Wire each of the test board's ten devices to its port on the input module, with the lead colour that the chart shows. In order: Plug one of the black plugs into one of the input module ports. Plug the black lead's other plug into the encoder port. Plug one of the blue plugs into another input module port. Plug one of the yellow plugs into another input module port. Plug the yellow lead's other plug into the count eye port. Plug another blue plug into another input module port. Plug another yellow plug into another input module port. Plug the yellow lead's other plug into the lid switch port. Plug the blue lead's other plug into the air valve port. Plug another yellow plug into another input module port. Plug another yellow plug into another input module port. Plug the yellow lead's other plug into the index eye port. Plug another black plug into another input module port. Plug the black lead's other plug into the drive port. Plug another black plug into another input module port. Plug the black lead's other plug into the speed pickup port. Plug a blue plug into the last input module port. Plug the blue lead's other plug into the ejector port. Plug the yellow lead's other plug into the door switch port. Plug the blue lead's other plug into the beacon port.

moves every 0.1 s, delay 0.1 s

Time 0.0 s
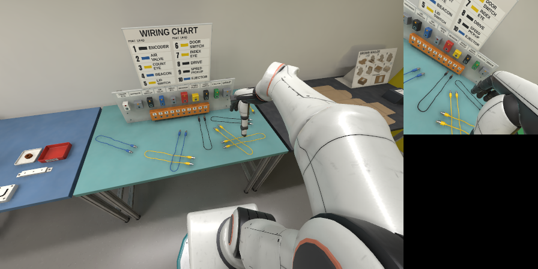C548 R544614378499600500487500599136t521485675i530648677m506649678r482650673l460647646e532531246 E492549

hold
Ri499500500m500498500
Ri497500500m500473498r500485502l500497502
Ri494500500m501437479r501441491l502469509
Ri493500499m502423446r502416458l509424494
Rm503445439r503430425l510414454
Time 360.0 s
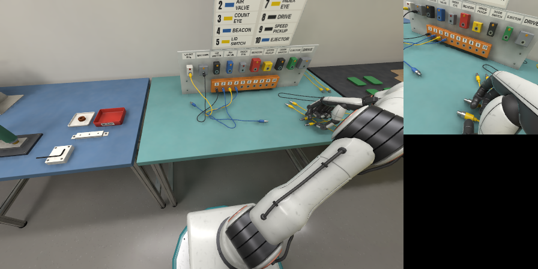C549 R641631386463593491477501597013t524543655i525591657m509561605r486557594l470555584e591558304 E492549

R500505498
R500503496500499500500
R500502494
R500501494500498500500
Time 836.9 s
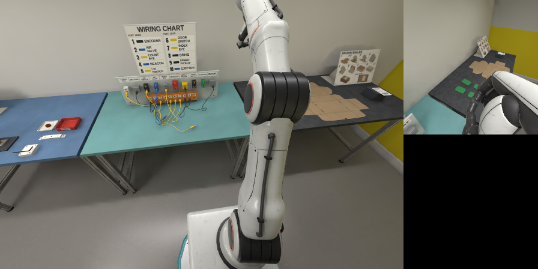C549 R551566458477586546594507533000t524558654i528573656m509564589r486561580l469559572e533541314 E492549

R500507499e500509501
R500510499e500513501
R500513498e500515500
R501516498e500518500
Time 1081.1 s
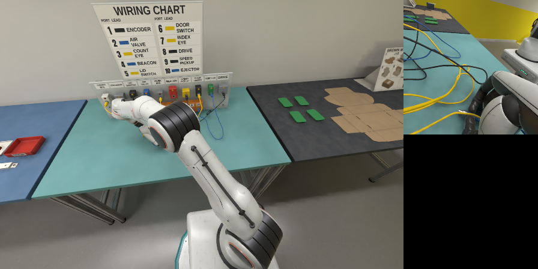C549 R453661387515592535585506448000t524550654i526579656m509564589r485561580l469560573e482562312 E492549

Rt500488500i498516500m500499514r500497509l501497510
Rt499486501i497518501m500500513
Ri498509500m500500508r500500503l500500505
Ri499505500m499500503r500500503
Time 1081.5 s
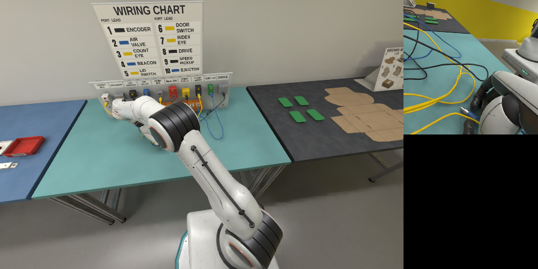C549 R453662387515592535585506448020t524538654i524596656m509562604r486558589l470556582e482562313 E492549

Ri499503501r500500503l500499502
Rm500500501r500500503
Rr500500502
hold
hold
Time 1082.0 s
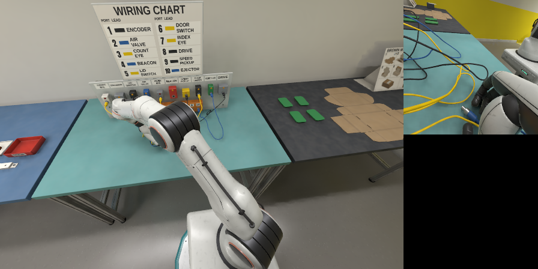C549 R453662387515592535585505448024t523535655i524598656m509562606r486558593l469555585e482562313 E492549

R501499499
R501498499i499501501
R501497499i500501501
R501495499
R501493500i500499500
R501493500
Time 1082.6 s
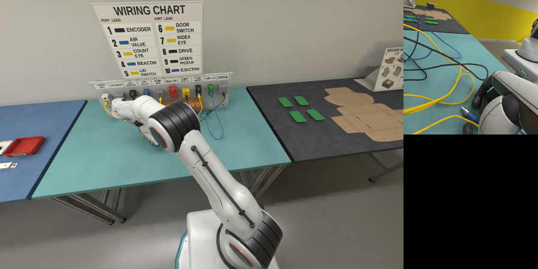C549 R453660387515593535585505448024t523535655i524599657m509562606r486558593l469555585e482561312 E492549

R501494500
hold
R501498499
hold
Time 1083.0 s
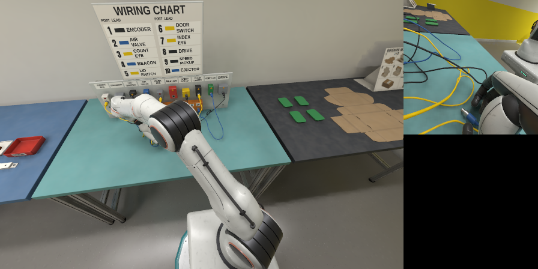C549 R453659387515593535585506448024t523535655i523598657m509562606r486558593l469555585e482561312 E492549

hold
R500500499500503500500t501504500i501495500
R499500498500507499500t501505500i501494500
R498500498500510499500i501494500
R498501497500512500500t500503500i500495500
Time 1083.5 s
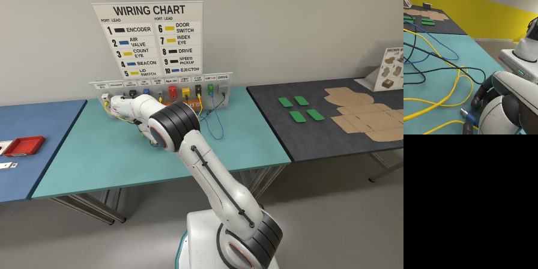C549 R453659387518592534582505442018t524539655i524593657m509562606r486558593l469555585e481564314 E492549

R499502497500513500500
R499502497500513499500t500502500
R500503497500511499500t500503499i500499499
R502503497499509500500
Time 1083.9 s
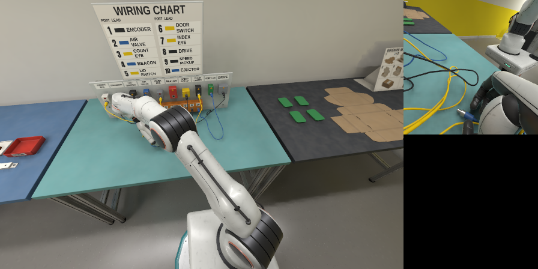C549 R452660386526592529569504428014t524541655i524590657m509562606r486558593l469555585e479571318 E492549

R505502497499506500500t500501499i501496499m500500499l501501499
R506501496500504500500t500501500i500499500m499500500l501500500
R505500494i500498499
R504499494500501501500t500503500i500501500
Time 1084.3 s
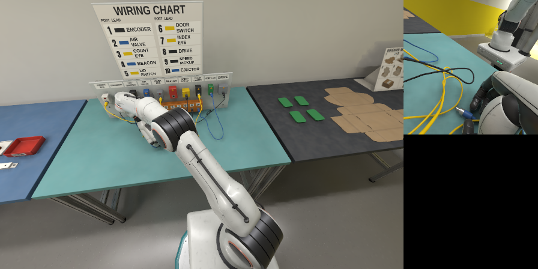C549 R454661384529592526562503422012t525542655i525588656m509562605r486558593l470555585e480571319 E492549

R503499495
R503499497500501500500t499504499
hold
Rt499504499
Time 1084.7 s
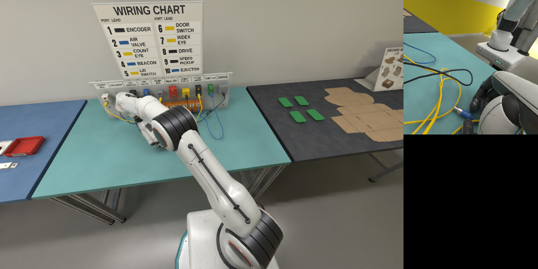C549 R454661383528592526561504421012t525542655i525589656m508562605r486558593l470555585e480570319 E492549

Rt499504499m501500500
hold
hold
R502498499
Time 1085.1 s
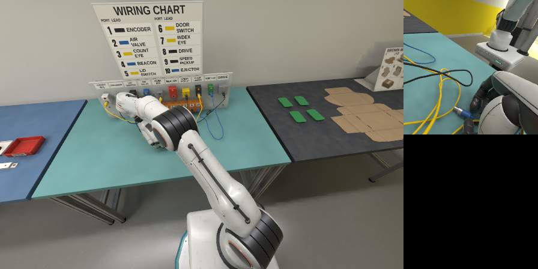C549 R454661383528592526561503421010t524544655i525589656m509562605r486558593l470555585e480570319 E492549

R502497500t500503498
R502496499t500503498
R502496499
R502496500500502500500
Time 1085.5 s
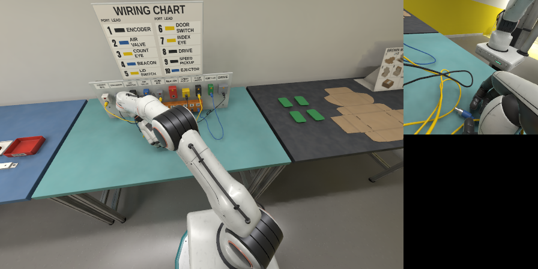C549 R455660383528592526561503421009t524545654i525589656m509562605r486558593l470555585e481569319 E492549

R502497501500504500500
R503498502500505500500t500501500
R502498503499506500500
R502498502499505500500t500500501
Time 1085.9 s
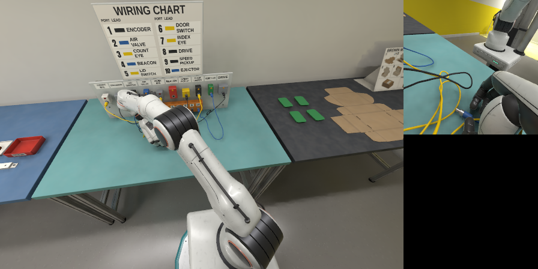C549 R455659384530592524556503417008t524546654i525589656m509562605r486558593l470555585e481572321 E492549

R502499501500504500500t500499501
hold
R501499500t500498500
hold
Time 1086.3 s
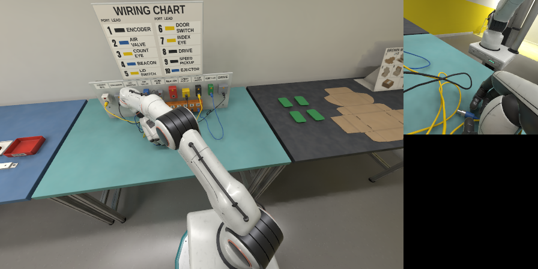C549 R456659384531593521552502415009t524545655i525589656m509562605r486558593l470555585e481573322 E492549

Rt500499500l500501500
hold
hold
R501504494499505499500
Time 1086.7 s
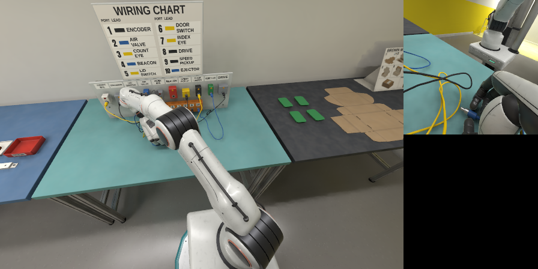C549 R456659384531593522552502415010t524544655i525589656m509562605r486558593l470556585e481573322 E492549

R501508490498510499500
R501506493499507499500
hold
hold
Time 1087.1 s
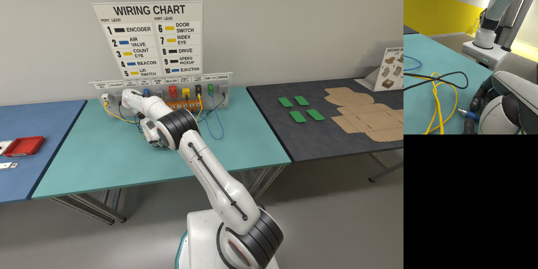C549 R456661382534592517544500410010t524544655i525589656m509562605r486558593l470556585e481576324 E492549

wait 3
R501500499
hold
R501501499
R501501500
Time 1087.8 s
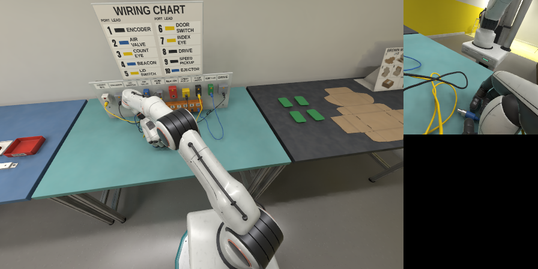C549 R456662382534592517544500410010t524544655i525589656m509562605r486558593l470556585e480576324 E492549

R501502500
R501502499
R501499499
hold
hold
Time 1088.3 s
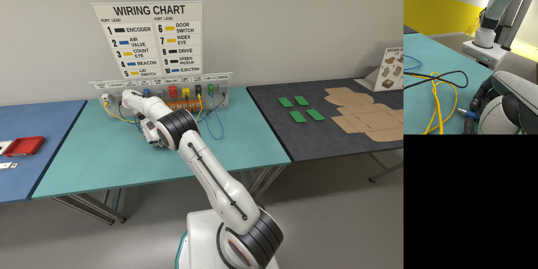C549 R456662382534592517544500410010t524544654i525589656m509562605r486558593l470556585e480576324 E492549

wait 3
Rt500502500i500498500
Rt500505500i500495500
hold
Ri500495500
Rt500502500i501495500
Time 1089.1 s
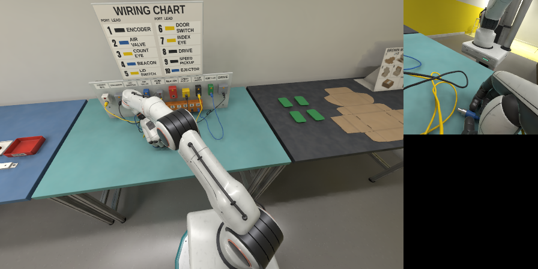C549 R456662382534592517544500410003t525549654i525585656m509562605r486558593l470556585e480576324 E492549

R501500499t500502500i501495500
Rt500499500i500499500
Rt500503499i500496498m500500498r500500499l500500498
Rt500507497i501493496m500499495r500500496l500500496
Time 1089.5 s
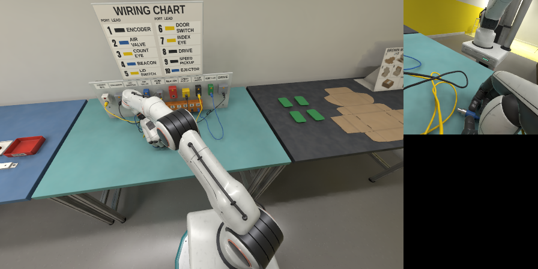C549 R456662382534592517544500410001t525549654i526582657m509562605r486558593l470556585e480576324 E492549

Rt501510496i502490495l501500496
Rm500500495r500500496l501501496
Rm500500495r500500496l501501496
R501500499r500501496
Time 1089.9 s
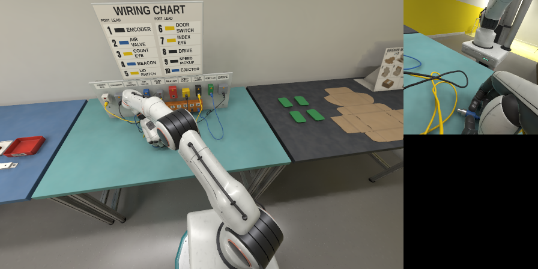C549 R456662382534592517544500410000t525550654i526580656m509561599r486557588l470557580e480576324 E492549

Rm500500496r500501496l500501497
Rm500500496r500501496l500501497
hold
Rm500501496r500501496l500501497
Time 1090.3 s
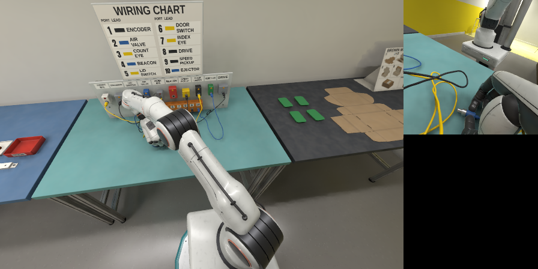C549 R455662382534592517544500410000t525551654i526580656m510561594r486558583l470558575e480576324 E492549

hold
hold
Rm500502498r499502498l500501499
hold
hold
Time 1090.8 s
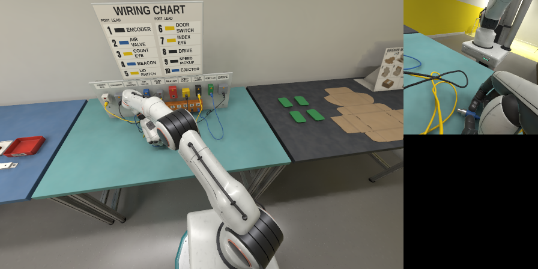C549 R455662382534592517544500410000t525551654i526580656m510564590r486560580l469559573e480576324 E492549

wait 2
R501496499
R501493499
R501491499
R502492499t501506498i501494498
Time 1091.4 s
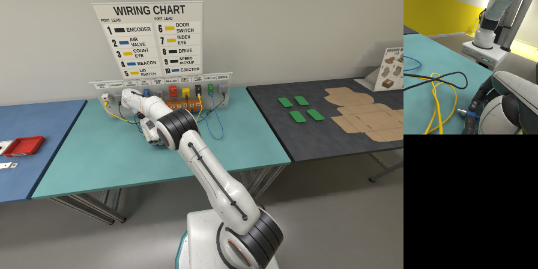C549 R455660382534592517544500410000t525551654i526580656m510564589r485560579l469560572e481576324 E492549

R501495499t500504499i500496499
hold
R501499499
Ri501495498
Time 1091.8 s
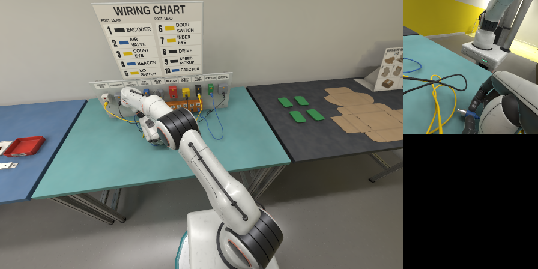C549 R455659382534592517544500410001t524550654i526580657m510564589r485560579l469560572e481575323 E492549

hold
R503497499
R504495498500499500500
R505494498
R505495498500499500500
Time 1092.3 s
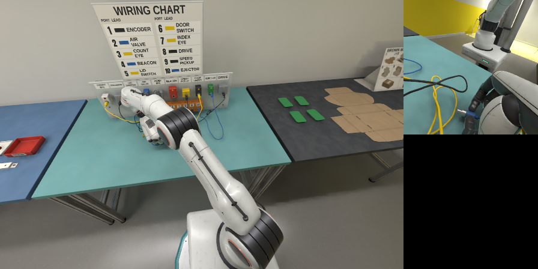C549 R456658381534592517545500411001t524550655i526580657m510564589r485560579l469560572e481573323 E492549

R505495498500499500500
R505495498500499500500
R505495498500499500500
R505496497500499500500
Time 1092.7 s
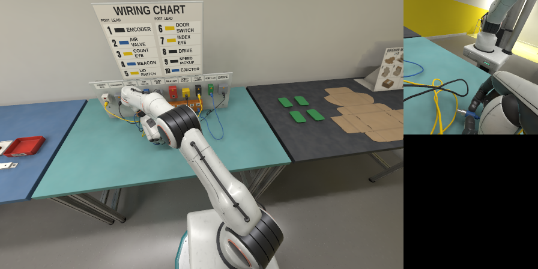C549 R458656381534592518546500411001t524550655i526580657m510564589r486560579l469560572e483571322 E492549

R505495497500498500500
R505494498
R505495498500499500500
R505495498500499500500
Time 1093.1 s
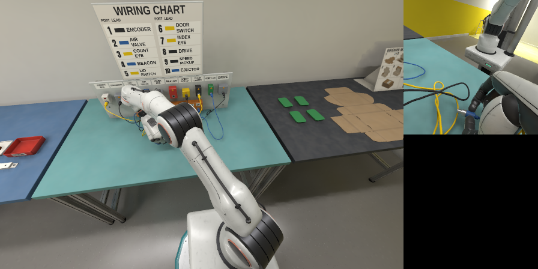C549 R460654380533592519548500412001t524550655i526580657m510564589r485561579l469560572e484568320 E492549

R506494498500499500500t501506498i501494497r500501500
R506495498500498500500t501507497i501493496
R505495498t501508497i501492496
R504494499500498500500t502509496i502491495
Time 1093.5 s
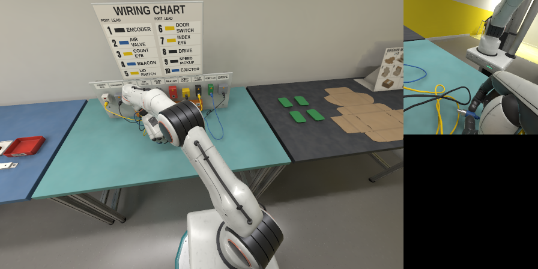C549 R462653380533593519550500413000t524550654i526580657m510564589r486561579l469560572e485565319 E492549

R504494499t502510496i502490495
R504495498
R501499499t501510496
R500501499
